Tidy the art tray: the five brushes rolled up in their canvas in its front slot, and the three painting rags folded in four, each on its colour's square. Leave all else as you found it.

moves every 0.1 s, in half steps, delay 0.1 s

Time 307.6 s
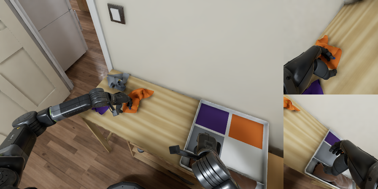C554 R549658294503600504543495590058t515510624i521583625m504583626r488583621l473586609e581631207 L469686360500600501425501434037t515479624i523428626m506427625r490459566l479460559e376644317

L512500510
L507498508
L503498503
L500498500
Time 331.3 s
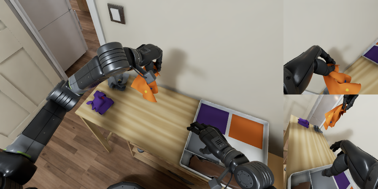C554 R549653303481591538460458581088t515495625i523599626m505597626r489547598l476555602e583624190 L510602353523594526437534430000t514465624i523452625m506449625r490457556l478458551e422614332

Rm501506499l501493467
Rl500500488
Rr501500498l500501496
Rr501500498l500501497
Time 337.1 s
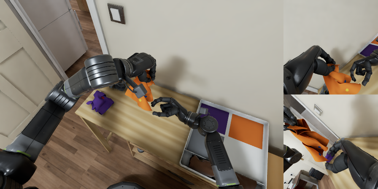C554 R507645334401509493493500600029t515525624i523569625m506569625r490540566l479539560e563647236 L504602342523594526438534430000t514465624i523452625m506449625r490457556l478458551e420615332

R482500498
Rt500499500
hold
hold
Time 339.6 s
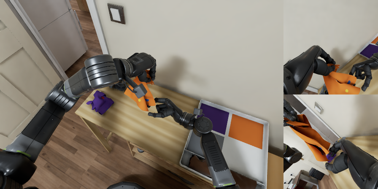C554 R503645334401509493493500600029t515524624i523568625m506569625r490540566l479539560e563648236 L504602342523594526438534430000t514465624i523452625m506449625r490457556l478458551e420615332

hold
hold
hold
hold
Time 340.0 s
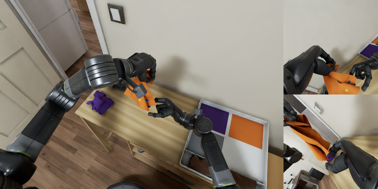C554 R503645334401509493493500600029t515524624i523568625m506569625r490540566l479539560e563648236 L504602342523594526438534430000t514465624i523452625m506449625r490457556l478458551e420615332

hold
hold
hold
hold
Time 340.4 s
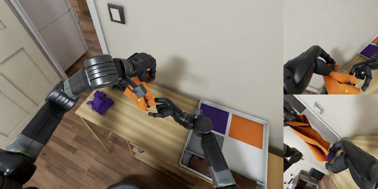C554 R503645334401509493493500600029t515524624i523568625m506569625r490540566l479539560e563648236 L504602342523594526438534430000t514465624i523452625m506449625r490457556l478458551e420615332

hold
hold
hold
hold
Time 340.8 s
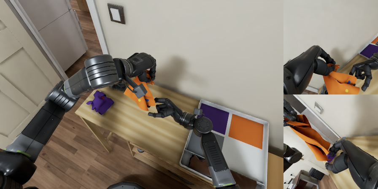C554 R503645334401509493493500600029t515524624i523568625m506569625r490540566l479539560e563648236 L504602342523594526438534430000t514465624i523452625m506449625r490457556l478458551e420615332

hold
hold
hold
hold
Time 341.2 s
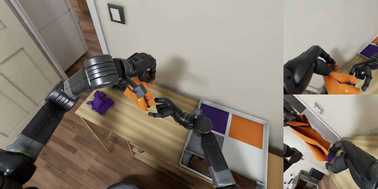C554 R503645334401509493493500600029t515524624i523568625m506569625r490540566l479539560e563648236 L504602342523594526438534430000t514465624i523452625m506449625r490457556l478458551e420615332

hold
hold
hold
hold
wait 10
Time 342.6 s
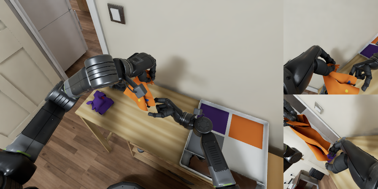C554 R503645334401509493493500600029t515524624i523568625m506569625r490540566l479539560e563648236 L504602342523594526438534430000t514465624i523452625m506449625r490457556l478458551e420615332

hold
hold
hold
hold
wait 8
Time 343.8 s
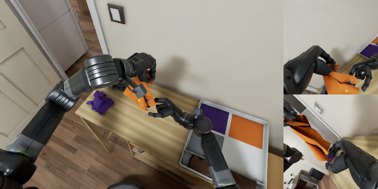C554 R503645334401509493493500600029t515524624i523568625m506569625r490540566l479539560e563648236 L504602342523594526438534430000t514465624i523452625m506449625r490457556l478458551e420615332

hold
hold
hold
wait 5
R493498498
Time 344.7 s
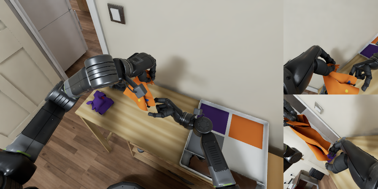C554 R503645334401509493493500600029t515524624i523568625m506569625r490540566l479539560e563648236 L504602342523594526438534430000t514465624i523452625m506449625r490457556l478458551e420615332

R487500498
R482500498
R485498499
R489496500
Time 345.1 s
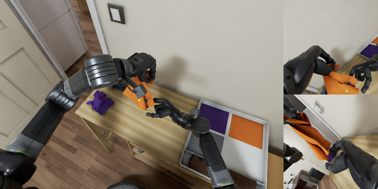C554 R501646334401509493493500600029t515524624i523568625m506569625r490540566l479539560e562649237 L504602342523594526438534430000t514465624i523452625m506449625r490457556l478458551e420615332

hold
hold
R499498498
hold
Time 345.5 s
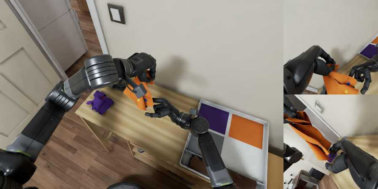C554 R500645334401509493493500600029t515524624i523568625m506569625r490540566l479539560e562649237 L504602342523594526438534430000t514465624i523452625m506449625r490457556l478458551e420615332

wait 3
Rt500501500i500499500m500498500
Rt500505500i500495500m500495500
Rm500495500
Rt500504500i500495500m500495500
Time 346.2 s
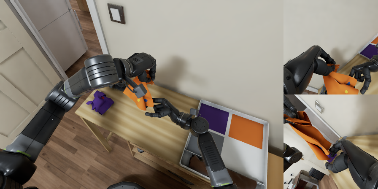C554 R500645334401509493493500600024t515527624i523566625m506565625r490540566l479539560e562649237 L504602342523594526438534430000t514465624i523452625m506449625r490457556l478458551e420615332

Rt500504500i500495500m500495500
Rt500504500i500495500m500495500
Rt500504500i500495500m500495500
Rt500504500i500495500m500495500
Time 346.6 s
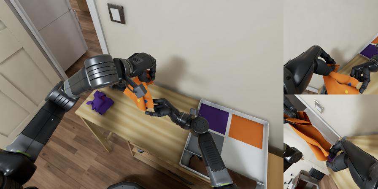C554 R500645334401509493493500600013t515532624i524560625m506559625r490540566l479539560e562649237 L504602342523594526438534430000t514465624i523452625m506449625r490457556l478458551e420615332

Rt500504500i500495500m500495500
Rt500504500i500495500m500495500
Rt500504500i500494500m500495500
Rt500504500i500494500m500495500
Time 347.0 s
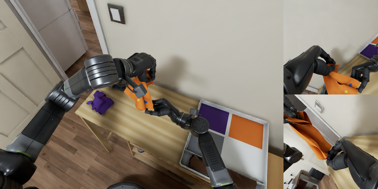C554 R500645334401509493493500600002t515536624i524554626m506553626r490540566l479539560e562649237 L504602342523594526438534430000t514465624i523452625m506449625r490457556l478458551e420615332

Rt500504500i500494499m500494500
Rt500505500i500495498
Rt500506500
Rt500508499
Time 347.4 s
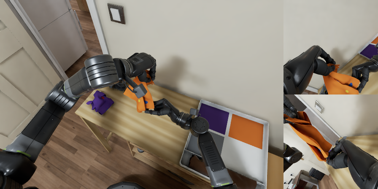C554 R500645334401509493493500600000t514538625i525550625m506548626r490540566l479539560e562649237 L504602342523594526438534430000t514465624i523452625m506449625r490457556l478458551e420615332

Rt501509499
Rt501506498i498499500m500497498
Rt501510496i498496499m499495497r500500499l500500499
Rt502514495i497493498m499493496r500500497l501500497
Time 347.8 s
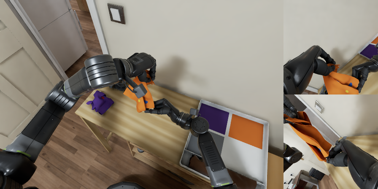C554 R500645334401509493493500600000t514540626i525551626m507549626r490540566l479539560e562649237 L504602342523594526438534430000t514465624i523452625m506449625r490457556l478458551e420615332

Rt502515494m499492496
Rr500500497l501501497
Rr500500497l501500497
hold
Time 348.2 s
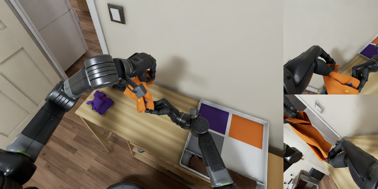C554 R500645334401509493493500600000t514540625i524550626m507547626r490540562l479540556e562649237 L504602342523594526438534430000t514465624i523452625m506449625r490457556l478458551e420615332

Rr500500497l500500498
Rr500501497l500500498
R505494496500502494500l500500498 L496498499
R515488495500504487500r500501497l500501498e523474494 L490500502
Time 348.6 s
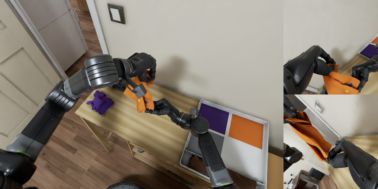C554 R500646334401509493493501600000t514540625i524550626m507547626r490541559l479540554e562649237 L504602342523594526438534430000t514465624i523452625m506449625r490457556l478458551e420615332

R525480493502506482500e533462490 L484502504500498500500
R527476492501506478500r500501498l500501499 L483504506
R531474491499508475500l500501499 L481506507499496503500
R531474493501508472500r500502499 L479508507
